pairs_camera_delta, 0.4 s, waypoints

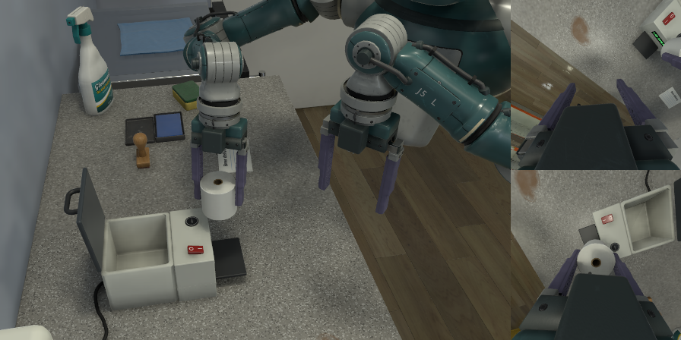R -61 41 870, -4 87 49, -97 -15 18, 59. L 140 32 745, 0 78 63, -83 -36 44, 80. Camera 1647, 0 -78 -63

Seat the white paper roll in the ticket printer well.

R: position x=-78 y=+17 z=-24 rotation rx=-0.3 ry=+21.7 rz=+17.9 grip=-6 | L: position x=+0 y=+0 z=+0
